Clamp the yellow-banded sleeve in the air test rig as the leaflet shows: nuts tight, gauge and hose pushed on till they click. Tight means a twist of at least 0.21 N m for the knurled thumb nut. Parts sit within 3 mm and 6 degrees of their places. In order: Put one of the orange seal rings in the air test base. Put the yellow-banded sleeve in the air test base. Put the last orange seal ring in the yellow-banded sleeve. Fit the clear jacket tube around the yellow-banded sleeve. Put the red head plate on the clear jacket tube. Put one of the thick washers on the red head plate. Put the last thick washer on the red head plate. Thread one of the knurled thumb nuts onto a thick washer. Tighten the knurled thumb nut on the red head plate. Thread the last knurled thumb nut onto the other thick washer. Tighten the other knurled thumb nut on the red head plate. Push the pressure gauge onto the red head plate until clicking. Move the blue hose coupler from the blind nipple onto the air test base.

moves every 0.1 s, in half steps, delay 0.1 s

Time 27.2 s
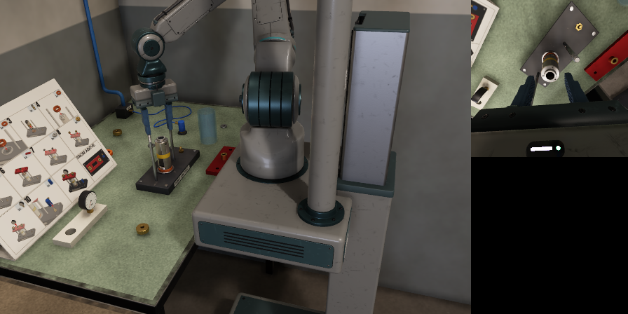C530 R440630515500600499590500544049e516532542

R413498558493508495506e435542528
R398512567493508497500e422558534
R394514572491510496500e417562530
R392514571493510497500e412562521
R390514573493512497500
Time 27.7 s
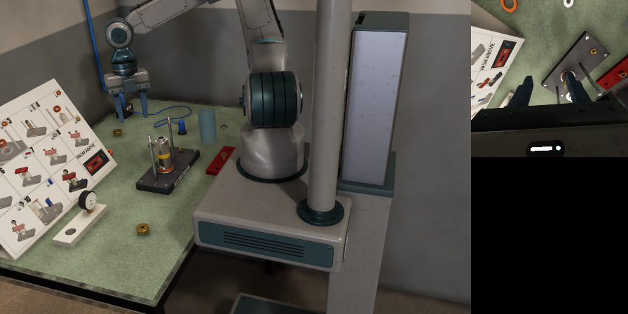C530 R419628529503600492593500538055e500542547

R392518571492510499500
R398524567492510499500
R418546556496508499500
R441568541498506499500
R468588522
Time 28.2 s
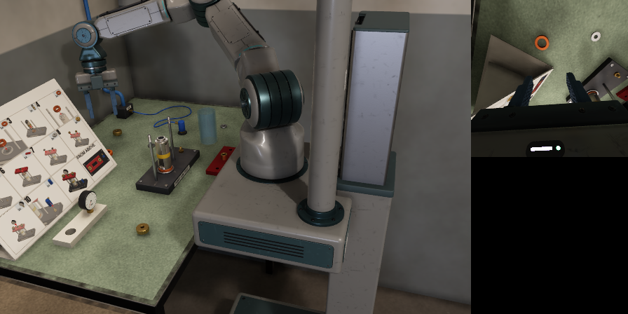C530 R394634545505599484595500530055e478559549

R487596510e479548505
R497588501e485528500
R500572500e487522499
R500548500500502500500
R500530500
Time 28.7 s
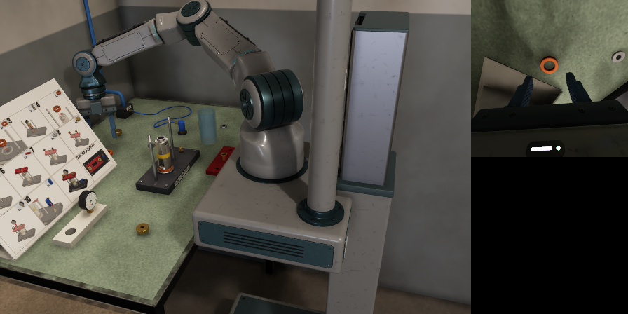C530 R389655548505599484596500529055e471570549

R499512502
hold
hold
hold
R501508498
R501516498
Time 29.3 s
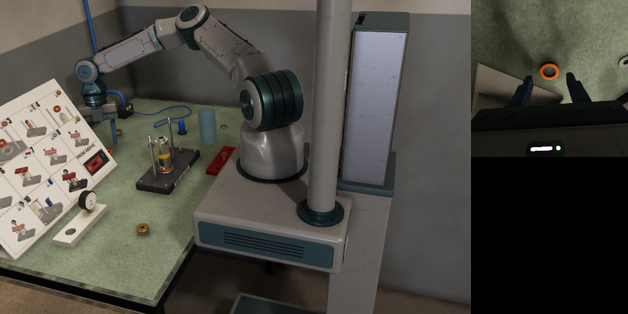C530 R389659548505598483596500528055e470572549

R501528498
R498534499
R500530500
R500520500
hold
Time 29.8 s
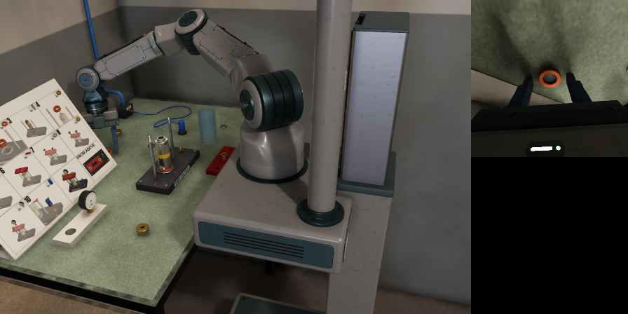C530 R389665548505598483596500528055e469576549

hold
hold
R500500500500500500476
hold
hold
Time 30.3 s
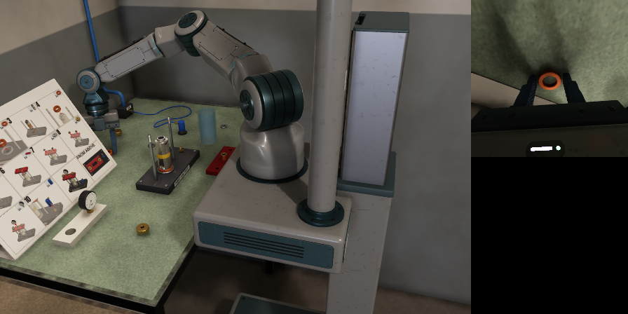C530 R389666548505598483596500528036e469576549

hold
hold
R500500500500500500494
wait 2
R501488498
R501472498
R500446500
R500422500
R499396502
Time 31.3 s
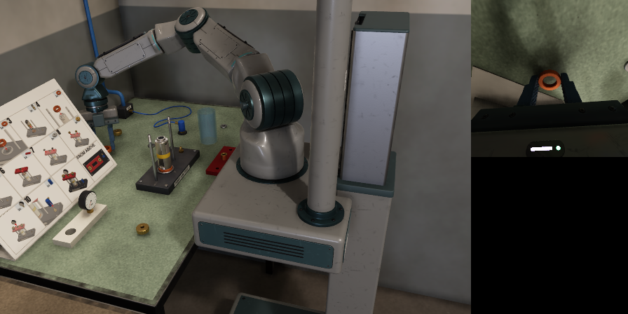C530 R389661548505598483596500528037e469573549

R503382499
R512386492500498500500
R529402481
R555430464
R581456448498498499500
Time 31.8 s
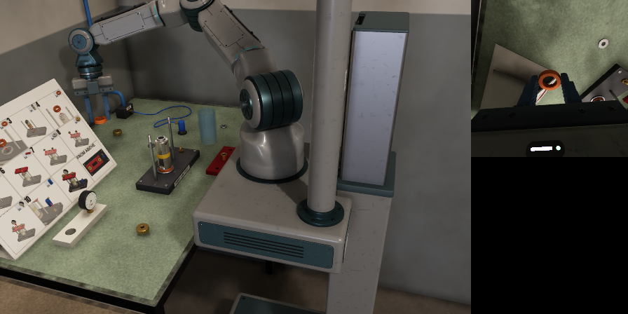C530 R392635546505599484596500529037e475557547

R598478438
R606488432498498499500
R610492429498496499500
R610492429e589450488
R604492432e582456483
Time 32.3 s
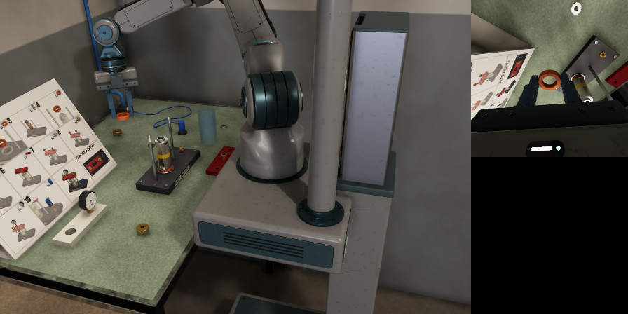C530 R415628531505599484595500531037e496541546

R596494437498498499500e575460480
R581494446e562466479
R566496457498498499500e550474481
R544508470e530488490
R526522482e511502500
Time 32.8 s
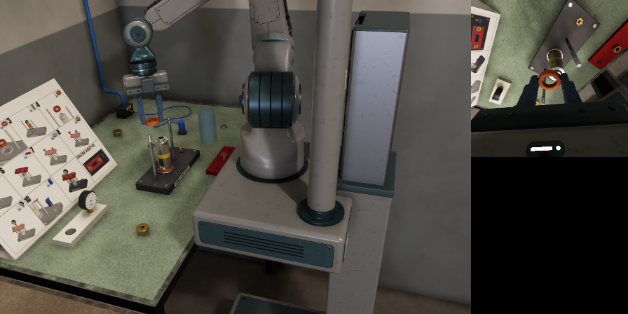C530 R438626517505599484595500532037e514531541

R512526492e498508506
R503522497e493508506
R500512500e494506504
Re497502501
hold
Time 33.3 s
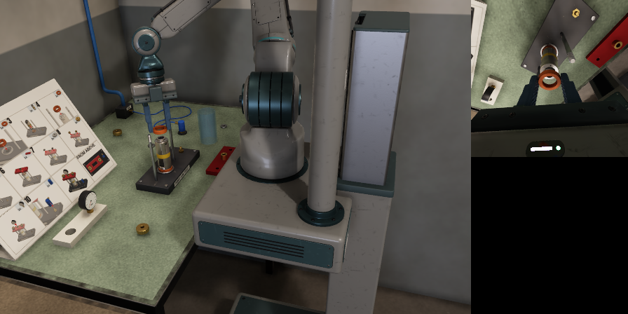C530 R441631515506598483595500533037e515532542

R500500500
hold
R501506498
R502514494
R500520494
R500522496
